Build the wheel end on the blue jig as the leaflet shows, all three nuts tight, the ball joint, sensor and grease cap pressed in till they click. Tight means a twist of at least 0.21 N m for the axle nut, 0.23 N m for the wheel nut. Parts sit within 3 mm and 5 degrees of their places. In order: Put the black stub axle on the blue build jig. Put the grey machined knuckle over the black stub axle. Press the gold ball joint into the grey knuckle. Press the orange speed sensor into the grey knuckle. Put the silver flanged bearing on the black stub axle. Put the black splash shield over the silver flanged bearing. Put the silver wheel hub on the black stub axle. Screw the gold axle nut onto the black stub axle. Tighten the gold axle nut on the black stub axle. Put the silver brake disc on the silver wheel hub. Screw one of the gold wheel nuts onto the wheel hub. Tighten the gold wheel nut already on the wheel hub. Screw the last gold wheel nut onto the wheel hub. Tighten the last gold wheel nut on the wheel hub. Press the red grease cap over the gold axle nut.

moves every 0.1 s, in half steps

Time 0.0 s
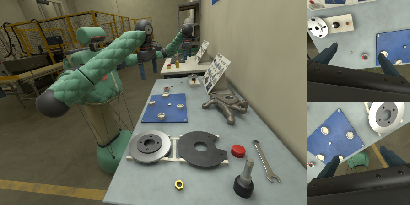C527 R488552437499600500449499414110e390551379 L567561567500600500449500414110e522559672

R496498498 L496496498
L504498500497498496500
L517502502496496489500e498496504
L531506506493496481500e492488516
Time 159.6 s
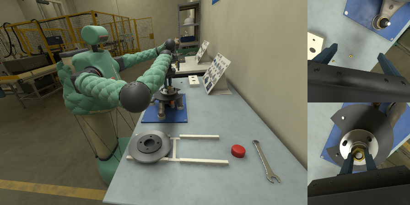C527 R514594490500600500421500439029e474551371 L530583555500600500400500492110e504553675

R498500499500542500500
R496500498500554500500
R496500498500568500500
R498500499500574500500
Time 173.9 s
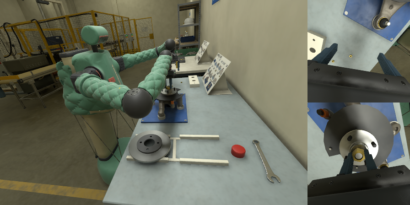C527 R515594490500600500414499551030e475558372 L530582555500600500400500492110e504553675

R498498499500578500500
R498496499500580500500
R496496498500578500500
R496496498500580500500
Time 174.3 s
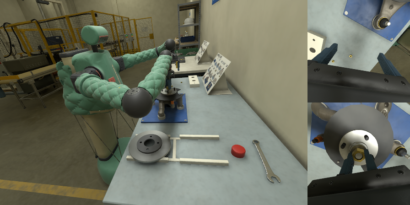C527 R515595490500600501458499591030e475557372 L530583555500600500400500492110e504553675

R496496498500578500500
R498496499498580499500
R498496499498580499500
R498496499500580500500
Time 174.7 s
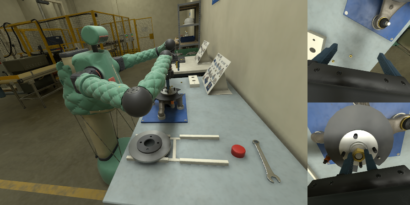C527 R515595490500600500516500599030e475556372 L530582555500600500400500492110e504553675

R496496498500578500500
R496496498500582500500
R498496499500580500500
R498496499500578500500
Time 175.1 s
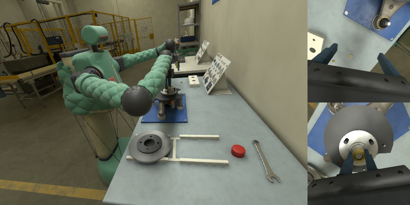C527 R515595490500600500569500573030e475556372 L530583555500600500400500492110e504553675

R498496499500580500500
R496496498498580499500
R496496498498568499500
R496496498500538500500
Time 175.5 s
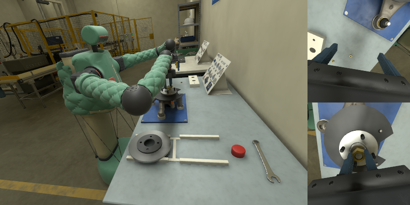C527 R515595489501600500597500524030e475555372 L530583555500600500400500492110e504553675

hold
hold
R496498498500500500516
hold
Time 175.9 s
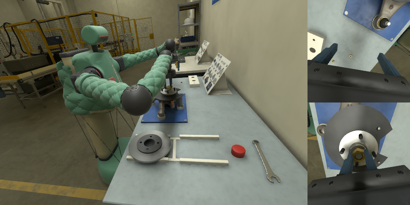C527 R515595489501600500598500519031e475555372 L530583555500600500400500492110e504553675

hold
hold
hold
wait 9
R498496499500492500500
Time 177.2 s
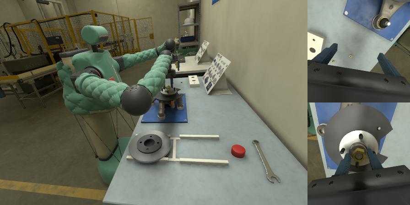C527 R515595489500600500598500519046e475555372 L530583555500600500400500492110e504553675

R498496499500470500500
R498498499500448500500
R498498499500440500500
R498498499500438500500
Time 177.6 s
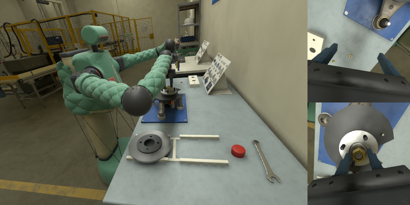C527 R515595489500600500587500549046e475556372 L530583555500600500400500492110e504553675

R498498499501438498500
R496498498501438498500
R497496496500438500500
R499496497500438500500
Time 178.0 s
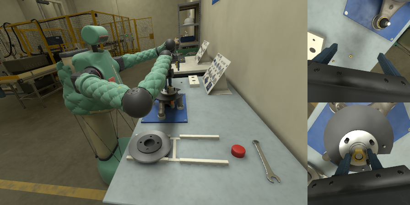C527 R515595490501600500555500583046e475557372 L530582555500600500400500492110e504553675

R498498499500440500500
R496498498500438500500
R496498498500440500500
R498498499500438500500
